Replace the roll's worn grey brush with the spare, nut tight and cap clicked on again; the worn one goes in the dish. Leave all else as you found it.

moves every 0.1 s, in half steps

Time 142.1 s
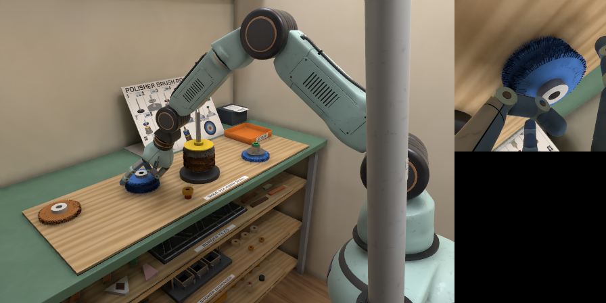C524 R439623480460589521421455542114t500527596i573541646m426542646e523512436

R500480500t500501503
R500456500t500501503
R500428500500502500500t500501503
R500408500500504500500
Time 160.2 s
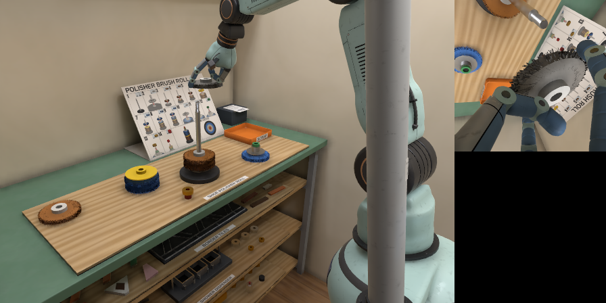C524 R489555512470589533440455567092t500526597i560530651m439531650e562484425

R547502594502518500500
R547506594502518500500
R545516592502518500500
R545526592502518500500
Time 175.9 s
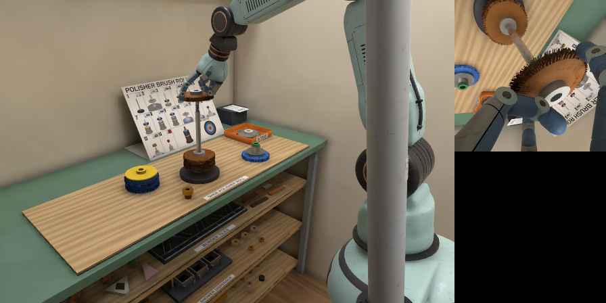C524 R482562498467589531435455561091t500527598i559530650m441531650e563483421

R500512502
R500524502
R500530500
R502528500
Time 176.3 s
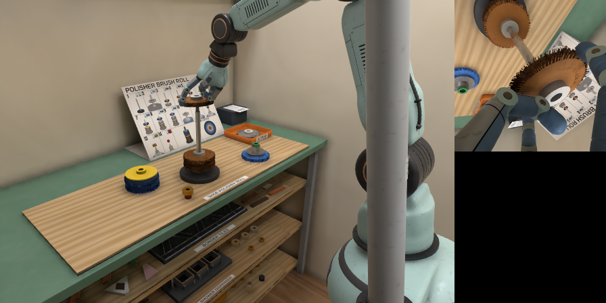C524 R482567498467589531435455561090t500527598i559530650m441531650e562483422

R502530500
R500530500
R500530498
R500532498
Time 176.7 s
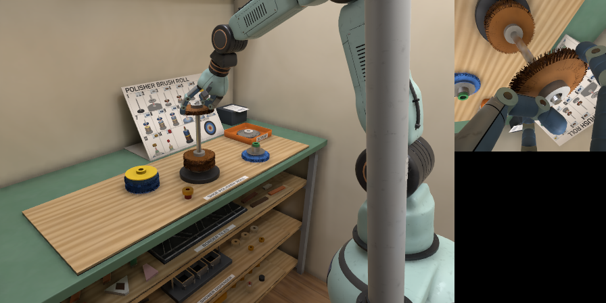C524 R482572498467589531435455561091t500527598i559530650m441531650e560484423

R500550500
R500568500
R500578500
R500580500
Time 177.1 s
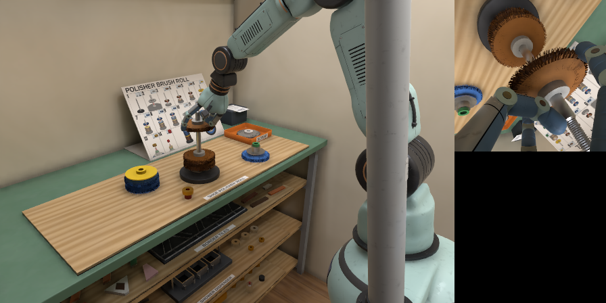C524 R482588499467589531435455561090t500527598i558529650m440531650e556487427

R500584500
R500582498
R500564498
R502546500
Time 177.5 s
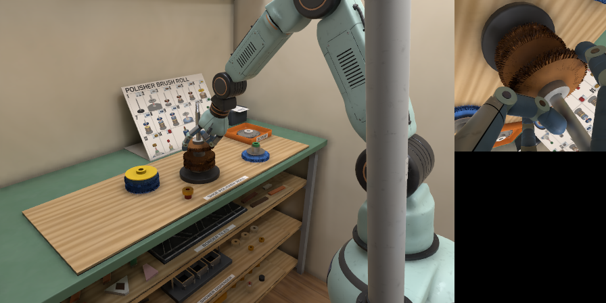C524 R482604499467589531435455561090t500527598i558529650m440530650e550491433

R502530500
R501522498
R500510500
R500504500
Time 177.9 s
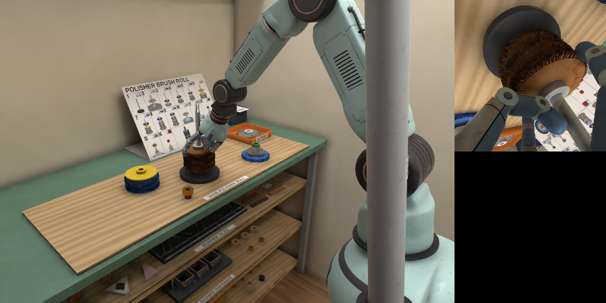C524 R482608499467589531435455561090t500527598i558529650m440531650e548493435

R500500500
hold
Rt500499499i503502500m498501501
Ri501500501m500500501
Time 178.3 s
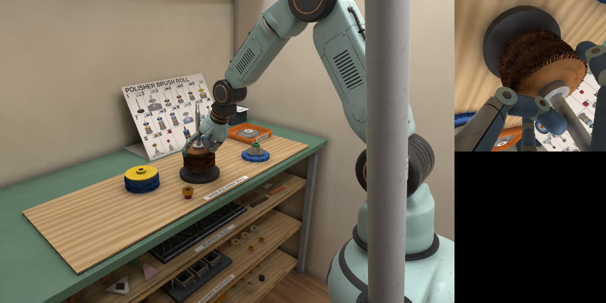C524 R482608498467589531435455561092t500527597i560530650m439531650e548493435

Ri498499502m501499502
Rt500500501i498499502m501500502
Ri500501501m500501501
Rt500501502i503502500m496504499
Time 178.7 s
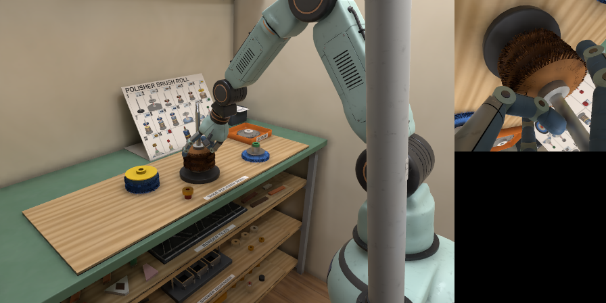C524 R482608498467589532435455561093t500527598i560530651m438532652e548493435

Ri506504499m491507497
Ri508506498m489507496
Rt500499498i510509496m492506496
Ri507507496m496504497
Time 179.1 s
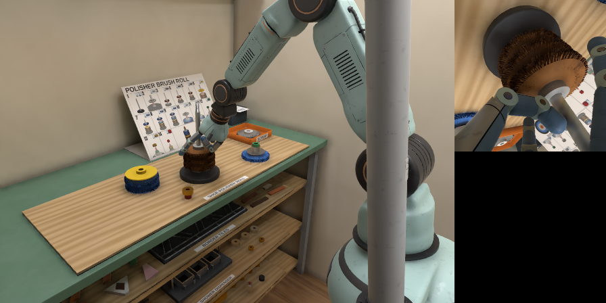C524 R482608498467589532435455561110t500527598i570538649m428539648e548493435

Rt500499498i504505497m498503498
Ri502503498m500502499
Rm500501499
R500496500t500501503
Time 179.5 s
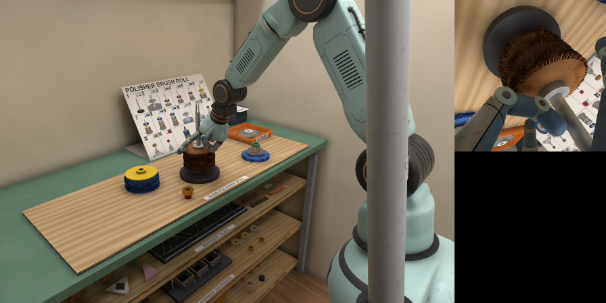C524 R482608498467589531435455561113t500526597i573542646m427542646e548493435

R500478500
R500456500t500501503
R500426500t500501502
R500404500t500501502
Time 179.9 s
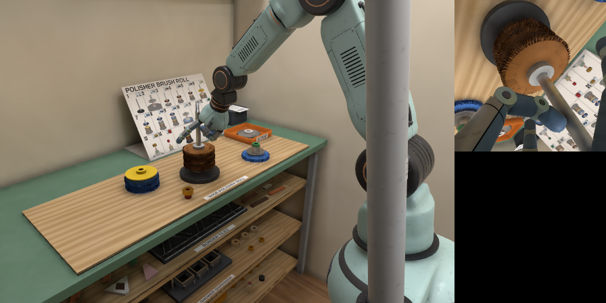C524 R482595498467589532435454561115t500528601i573542646m427542646e552490431

R499392502t500501502
R500392502
R500394500
R498398500t500499498
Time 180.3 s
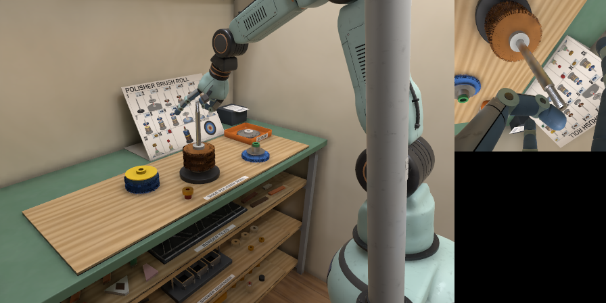C524 R482575498467589532435454561115t500529602i573542646m427542646e560484423

R496410501
R491424498
R468450487500498500500
R443470477500494500500
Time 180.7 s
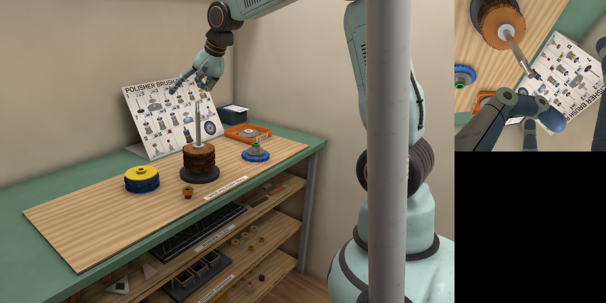C524 R480559497467589531435455561115t500528600i573542646m427542646e562483421

R420486468500492500500
R407498463500492500500
R399508458500490500500t500500501
R401518458500490500500
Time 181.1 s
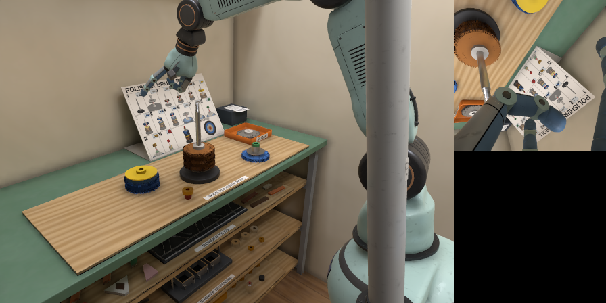C524 R458558488466589529430455556115t500528601i573542646m427542646e553487424

R409536462500490502500t500501502
R418556466499488502500
R436578474499486502500
R455594482500488502500
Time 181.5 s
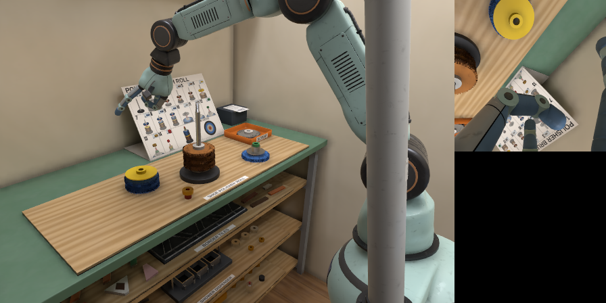C524 R442572481463589525426455550115t500529602i573542646m427542646e541494427

R477602489500490502500t500499498
R490606494500490502500
R500608498500490502500t500499498
R502602500500490500500
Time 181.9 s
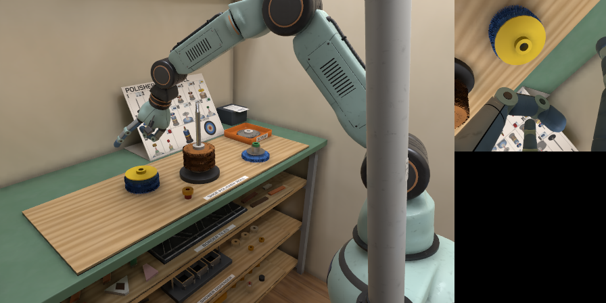C524 R439595480461589523423455544115t500528600i573542646m427542646e534499430

R502580500
R502554500500496500500
R500528500t500500501
hold
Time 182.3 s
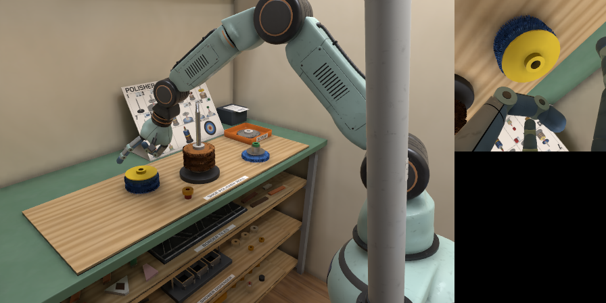C524 R439605480461589522421455542114t500528600i573542646m427542646e530504432

Rt500501501
Rt500501502
R502502500t500500498
R502518500t500499498
R500536498
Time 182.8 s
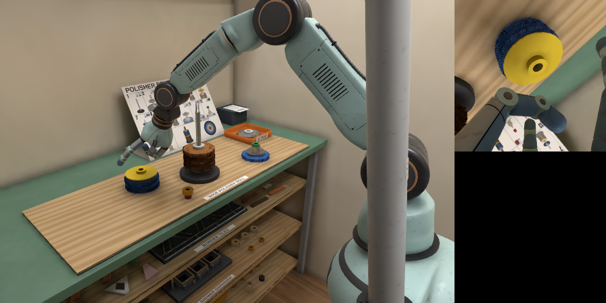C524 R440607479461589522421455542114t500528600i573542646m427542646e529504433

R500552498t500499500
R500556498t500499500
R500548500t500499499
R500534500
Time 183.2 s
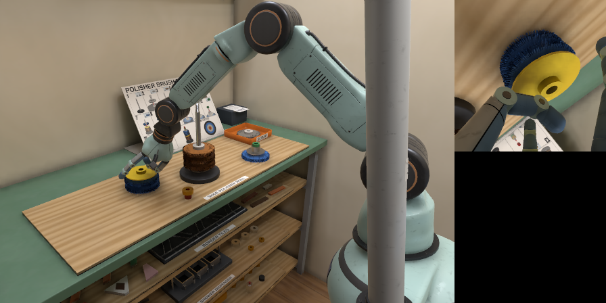C524 R439618479461589522421455542114t500526599i573542646m427542646e525509435

R502518500t500499498
Rt500500498
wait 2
Ri500500499m501500500
Rt500500501i496498502m507496503
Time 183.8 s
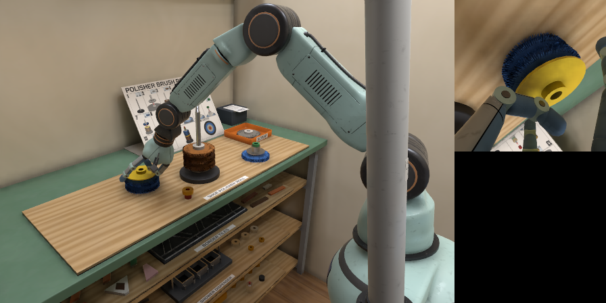C524 R439619479461589522421455542113t500526597i573542646m427542646e525510435

Ri490494504m510495504
Rt500501502i490494504m510494504
Rt500501500i490494503m510494503
Rt500499499i490494503m510494503
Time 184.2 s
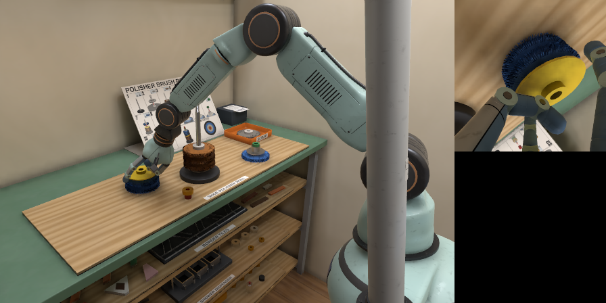C524 R439619479461589522421455542099t500527598i564537650m437536650e525510435

Rt500499499i490494502m510494502
Rt500499499i490494502m510494502
Rt500499498i490494501m511494501
Ri489495501m511495501
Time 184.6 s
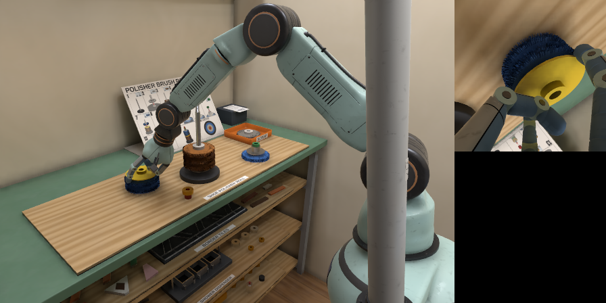C524 R439619479461589522421455542085t500526597i556531652m445530652e525510435

Rt500500499m511497501
Ri489498501
R500500500t500501501m510499501
R496488501
R495472503t500501501
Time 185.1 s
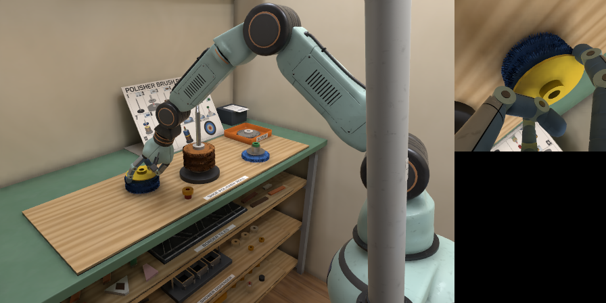C524 R439618479461589522421455542084t500526596i555529652m446529652e525509435

R497448503
R498426500
R500406500500504500500
R500398500500508500500
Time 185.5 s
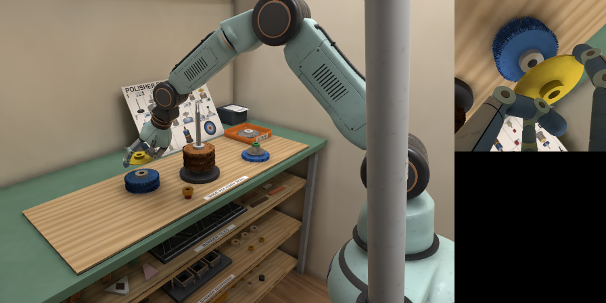C524 R439603480461589522422455543084t500527597i555529652m446529652e530503432

R498396500500508500500
R500396500500508500500
R507394504500510500500
R518398508500510500500
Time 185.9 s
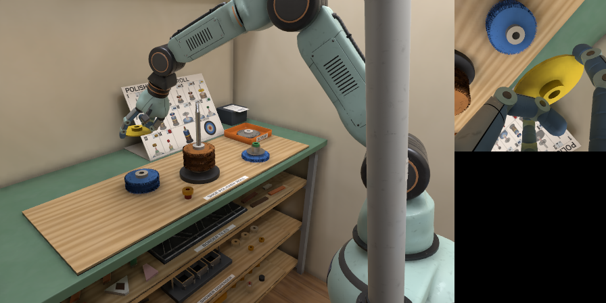C524 R440581480462589525425454548084t500527597i555529652m446529652e537497428

R537406516500510500500
R555420524500512500500
R573440530500512500500
R585460535500510498500
